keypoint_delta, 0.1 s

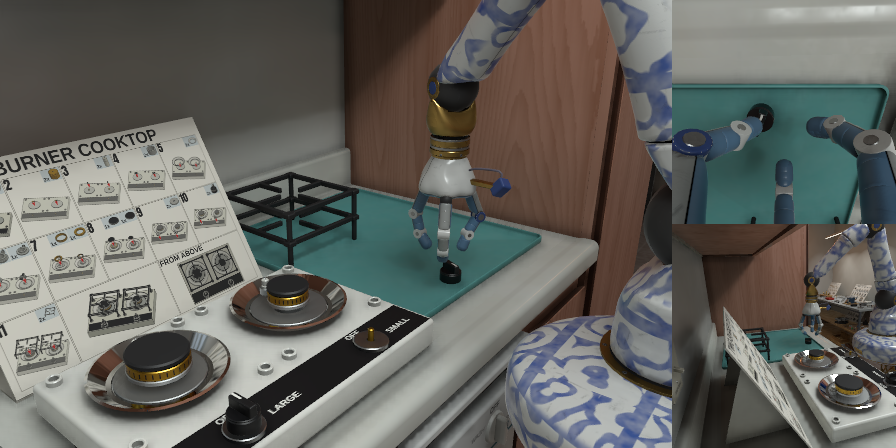R 167 393 912, -1 100 0, -95 -1 -31, 47, tips 0 -32 147, 27 16 147, -27 16 147. Base. Camera 472, -1 36 93, 100 2 0

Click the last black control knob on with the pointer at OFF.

R516512522500500502500501502t500500500i499500500m500500500 B500500500
